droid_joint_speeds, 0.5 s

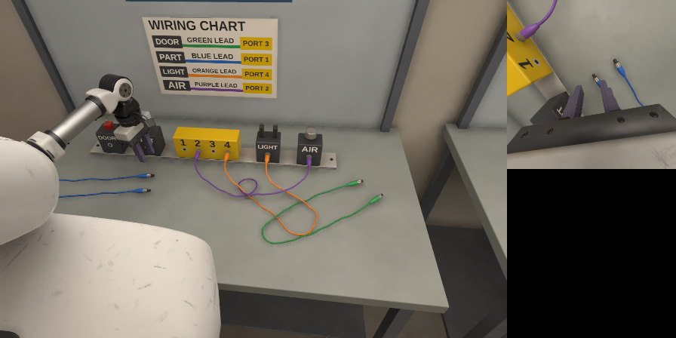R joints -62 97 82 85 78 97 80, 772 170 95, -2 -10 -99, -97 24 0, 31. Torso joints 555. Base. Camera 59 -272 762, 71 11 -70, 13 -99 -3

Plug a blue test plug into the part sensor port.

[-0.21, -0.14, 0.04, 0.03, -0.01, -0.19, -0.52, 0.72, 0.000, 0.000, 0.000, 0.000]
